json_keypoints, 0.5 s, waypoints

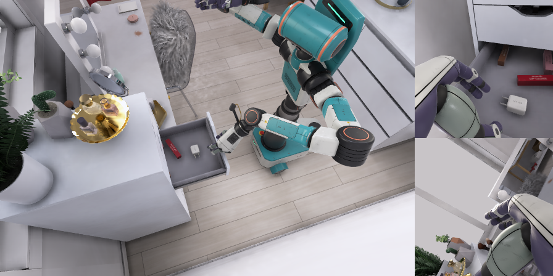R 460 -146 498, 77 62 13, 63 -77 -8, 93, tips 15 -10 122, 21 103 119, 4 105 123, -13 105 119, -28 101 98. L 562 216 120, 34 -41 -85, -76 -65 0, 46, tips 15 -17 122, 24 -78 123, 6 -78 123, -9 -31 78, -18 -33 70. Camera 705 625 1018, -12 -44 -89, -95 30 -2
{"right": {"points": [367.3, -220.4, 481.9, 424.3, -102.4, 502.7, 495.9, -189.5, 493.2], "thumb": [14.8, -9.7, 122.0], "index": [21.3, 103.4, 119.1], "middle": [3.9, 105.1, 122.9], "ring": [-12.5, 105.4, 119.5], "little": [-28.4, 101.5, 98.4]}, "left": {"points": [520.3, 264.7, 220.9, 536.5, 194.3, 119.7, 586.5, 236.8, 119.4], "thumb": [15.1, -17.0, 121.9], "index": [23.7, -77.6, 122.8], "middle": [6.2, -77.7, 122.9], "ring": [-8.7, -31.4, 78.1], "little": [-18.3, -32.7, 69.7]}}

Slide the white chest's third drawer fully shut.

{"right": {"points": [367.9, -220.4, 481.9, 425.0, -102.5, 502.6, 496.4, -189.6, 492.9]}, "left": {"points": [441.6, 274.7, 195.8, 458.2, 212.8, 89.1, 503.1, 260.7, 88.6], "thumb": [15.2, -17.1, 121.9], "index": [23.7, -76.0, 122.8], "middle": [6.2, -78.2, 122.9], "ring": [-9.0, -30.5, 76.9], "little": [-17.8, -32.3, 69.1]}}
